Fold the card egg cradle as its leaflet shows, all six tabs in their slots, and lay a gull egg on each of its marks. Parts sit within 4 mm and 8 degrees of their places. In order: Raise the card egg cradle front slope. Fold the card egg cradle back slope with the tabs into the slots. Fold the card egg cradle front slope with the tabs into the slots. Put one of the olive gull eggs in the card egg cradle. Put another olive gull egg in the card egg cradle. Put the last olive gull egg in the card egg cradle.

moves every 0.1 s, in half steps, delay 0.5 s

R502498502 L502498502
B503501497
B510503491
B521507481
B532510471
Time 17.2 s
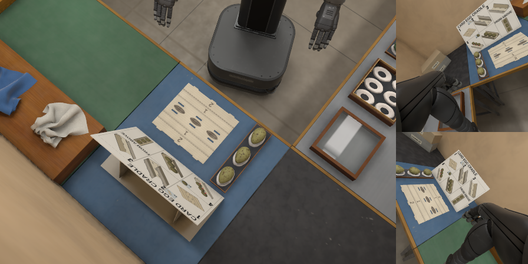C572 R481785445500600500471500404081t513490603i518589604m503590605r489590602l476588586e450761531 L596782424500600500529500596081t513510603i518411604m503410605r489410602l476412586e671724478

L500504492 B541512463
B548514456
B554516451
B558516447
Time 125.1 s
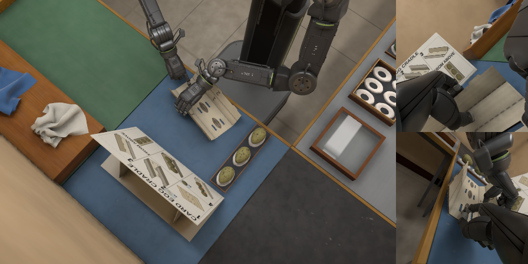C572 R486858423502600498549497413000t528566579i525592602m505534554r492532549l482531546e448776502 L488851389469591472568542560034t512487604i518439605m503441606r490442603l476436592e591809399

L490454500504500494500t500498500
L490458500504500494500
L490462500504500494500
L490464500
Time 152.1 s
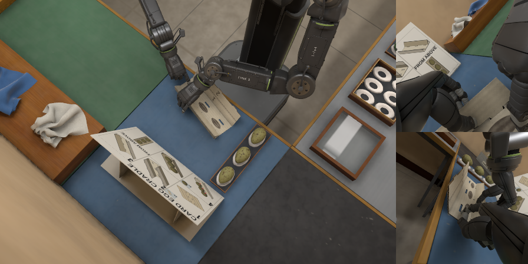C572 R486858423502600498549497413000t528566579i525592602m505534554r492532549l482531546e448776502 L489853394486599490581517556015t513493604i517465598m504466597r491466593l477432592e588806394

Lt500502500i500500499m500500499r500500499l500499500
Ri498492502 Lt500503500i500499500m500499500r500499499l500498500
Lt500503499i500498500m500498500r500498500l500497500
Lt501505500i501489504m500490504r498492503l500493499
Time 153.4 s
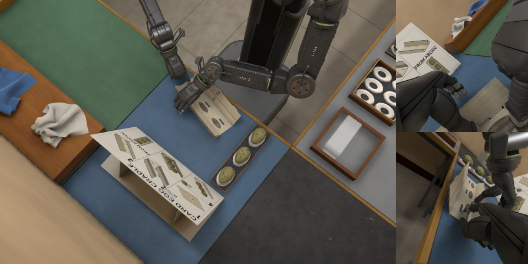C572 R486858424502600498549497413000t528566579i524592602m505534554r492532549l482531546e448776502 L489853394486598490581518556058t513505604i519434605m503433605r488434601l476419589e588806394

L502494502
hold
L504492502
L504492500
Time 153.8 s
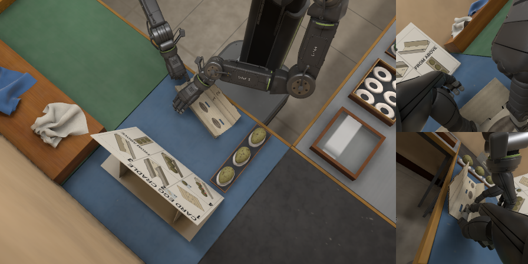C572 R486858424502600498549497413000t528566579i524592602m505534554r492532549l482531546e448776502 L489853394486598490581518556062t513499604i518425606m503425605r489425602l477421590e588806394

L506492500
L504492502
L504492502
Ri498492502 L506492504
L506492504
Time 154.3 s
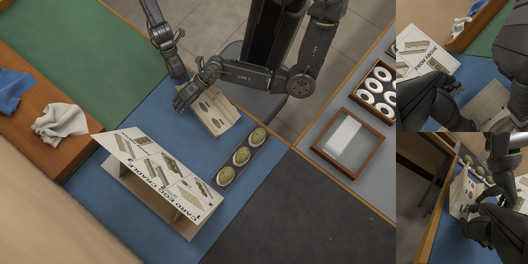C572 R486858424502600498549497413000t528566579i524592602m505534554r492532549l482531546e448776502 L489852394486598490581518556060t513497604i518425606m503424605r490424602l477423591e589806394

hold
hold
hold
Ri499493502
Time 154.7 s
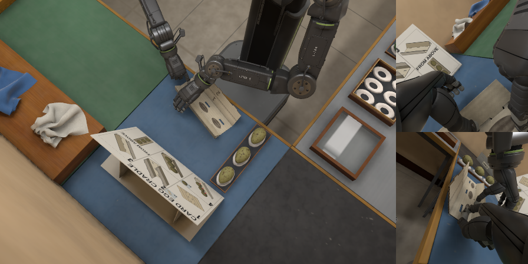C572 R486858424502600498549497413000t528566579i524592602m505534554r492532549l482531546e448776502 L490851395486598490581518556060t513497604i518425606m503424605r490424602l477423591e589806394

hold
hold
L512486503502498498500t500493500i500505500m500506500r500505500l500505501
L522470507504496494500t500487500i500510500m500511500r500511500l500511501
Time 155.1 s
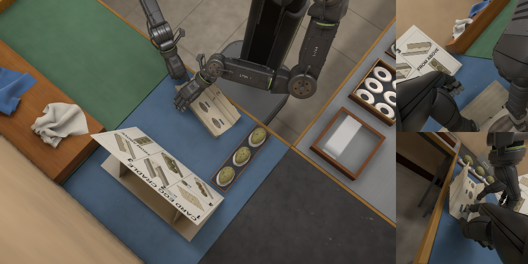C572 R486858424502600498549497413000t528566579i524592602m505534554r492532549l482531546e448776502 L490850395486598490581518556060t513497604i518425606m503424605r490424602l477423591e589806394

Ri498492503 L529458511504494492500t500487500i500511500m500512500r500512500l500512500
L535456516506494492500t500498500i500504500m500504500r500506500l500504500
L543462522506496492500t500490499i500505499m500502499r500505500l500503500
L551470526506496490500t499500500i500503500m500502500r500502500l500502500
L561476533507498488500t500497500i500504500m500504500r500503500
L562478539509500488500t501489498i500507499m500504500
L558484541508502490500t500499500i500501500m500501500e546544576
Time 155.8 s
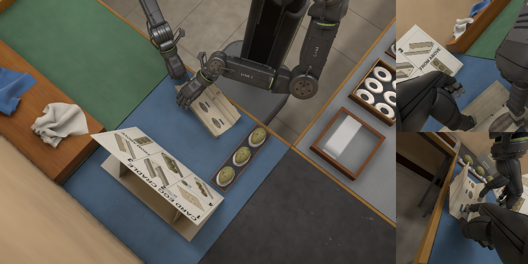C572 R486858424502600498549497413000t528566579i524592602m505534554r492532549l482531546e448776502 L493847396488599491580515558041t513487604i517434606m503434605r490434602l477434592e591806393

L554492539508502492500t501491498i500505499m500503499e555576661
L554500537506500490500t499505501i500498500m500500501e552584713
Ri499493502 L557508531504498490500i500498500e542562708
L553516525i500497501m500499501e535534654
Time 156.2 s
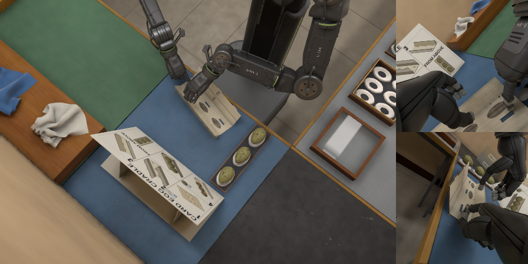C572 R486858424502600498549497413000t528566579i524592602m505534554r492532549l482531546e448776502 L501842400493600494579509560032t513483604i517439605m503438605r490438602l477437592e596806393

L545522518e532514596
L535526516t500501500e530504551
L525528513e527500527
L514526509e517498513
